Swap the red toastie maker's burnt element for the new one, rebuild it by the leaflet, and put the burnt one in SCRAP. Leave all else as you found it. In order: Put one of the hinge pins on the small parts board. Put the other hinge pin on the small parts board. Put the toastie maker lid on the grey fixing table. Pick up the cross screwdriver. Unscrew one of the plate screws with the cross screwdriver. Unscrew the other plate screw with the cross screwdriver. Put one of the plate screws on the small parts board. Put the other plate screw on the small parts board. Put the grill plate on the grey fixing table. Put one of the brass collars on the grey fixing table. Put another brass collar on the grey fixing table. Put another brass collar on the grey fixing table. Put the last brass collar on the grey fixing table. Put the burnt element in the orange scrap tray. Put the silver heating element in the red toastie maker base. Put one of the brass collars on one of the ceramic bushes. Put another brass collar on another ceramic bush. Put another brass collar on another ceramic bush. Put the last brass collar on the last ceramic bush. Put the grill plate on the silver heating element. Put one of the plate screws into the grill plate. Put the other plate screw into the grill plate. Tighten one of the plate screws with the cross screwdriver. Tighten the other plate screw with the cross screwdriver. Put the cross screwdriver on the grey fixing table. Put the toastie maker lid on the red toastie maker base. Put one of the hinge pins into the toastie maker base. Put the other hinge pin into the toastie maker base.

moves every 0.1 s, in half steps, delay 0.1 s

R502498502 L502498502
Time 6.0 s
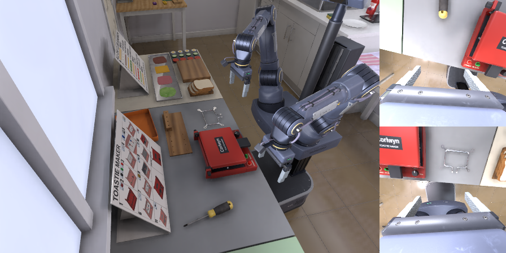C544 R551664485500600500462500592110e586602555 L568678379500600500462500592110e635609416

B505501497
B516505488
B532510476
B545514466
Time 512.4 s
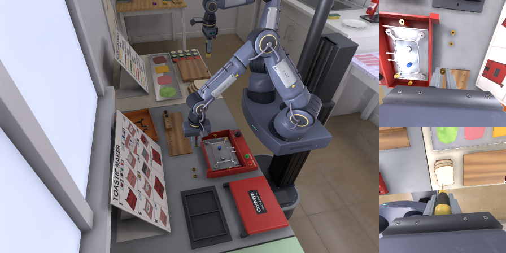C544 R517648555500600500479500598029e593578569 L502695424500600499402500478013e560587448

L539498554
L539500554
L537504552
L532518545
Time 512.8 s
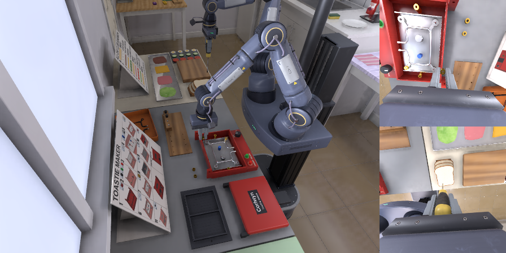C544 R517648555500600500479500598029e593578569 L509695435500600499402500478013e566584454

L525534538
L517544523
L509546509
L504536501
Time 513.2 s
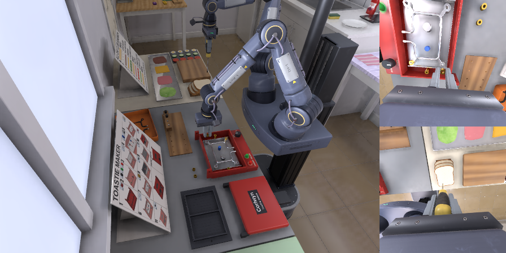C544 R517648555500600500479500598029e593578569 L513702442500600499402500478013e564586457

L502524498
L502510500
hold
hold
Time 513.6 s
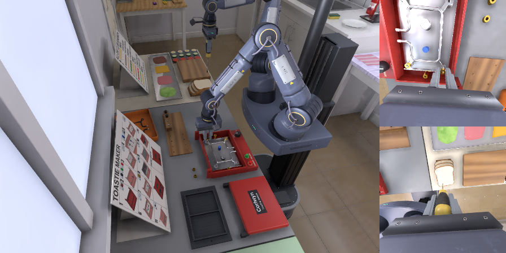C544 R517648555500600500479500598029e593578569 L513707442500600500402500478013e562588457

hold
L502500498
L502502498
L500504498
L500504498
L500504498
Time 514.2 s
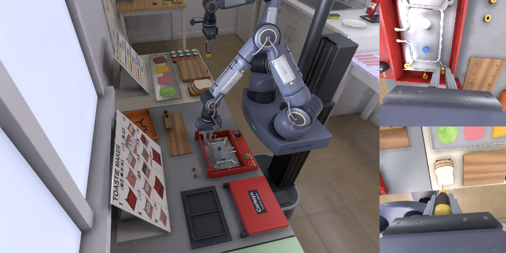C544 R517648555500600500479500598029e593578569 L513707442500600499402500478013e561588457

L502506498
L502506498
L502506498
L502506498
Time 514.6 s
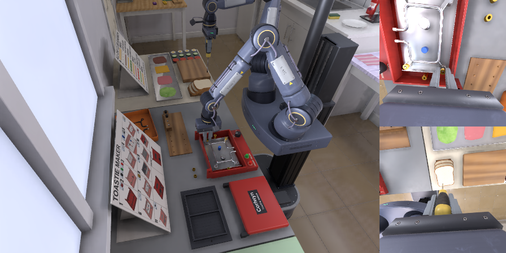C544 R517648555500600500479500598029e593578569 L513709442500600500402500478013e560589457

L502506498
L502506498
L502506498
L502506498
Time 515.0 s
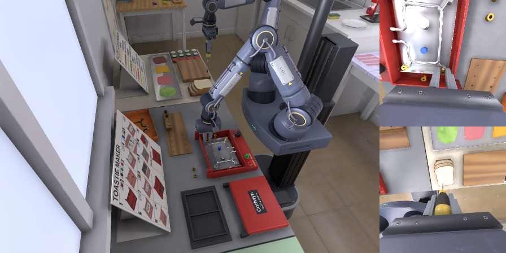C544 R517648555500600500479500598029e593578569 L513710441500600500402500478013e559590457

L502506498
L502506498
L502498498
hold
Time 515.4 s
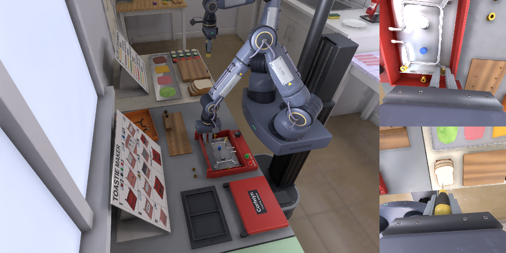C544 R517648555500600500479500598029e593578569 L513711441500600500402500478013e559590457

hold
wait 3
L502500500500500500514
L502500500500500500509
hold
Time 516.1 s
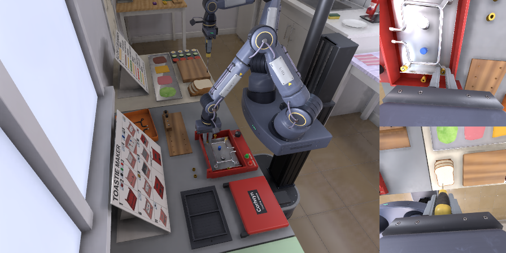C544 R517648555500600500479500598029e593578569 L513711442500600499402500478013e559590457

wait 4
L502498498
hold
hold
hold
L502492498
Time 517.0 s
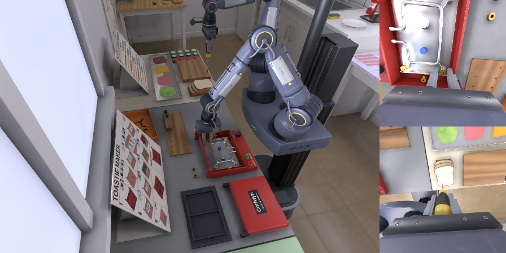C544 R517648555500600500479500598029e593578569 L513711442500600499402500478022e559590457

L502482498
L502466498
L503452496
L498442488
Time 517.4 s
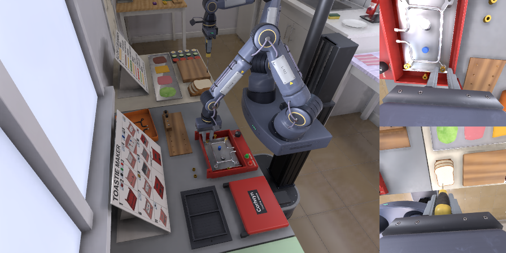C544 R517648555500600500479500598029e593578569 L513704441500600500402500478022e563587457

L493442477
L485456460
L477472444
L473486436
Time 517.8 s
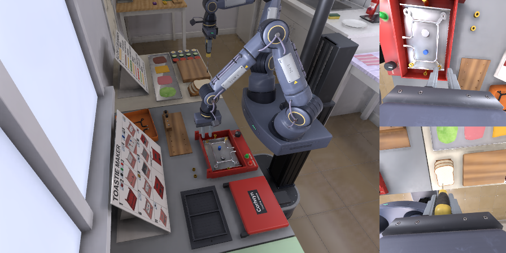C544 R517648555500600500479500598029e593578569 L510695434500600500402500478022e565584452

L473494434
L475498434
L473500432
L471502431
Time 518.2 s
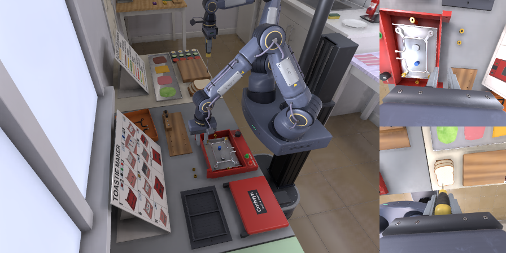C544 R517648555500600500479500598029e593578569 L504695421500600500402500478022e560586445

L473504434
L475512436
L478524440
L485542462
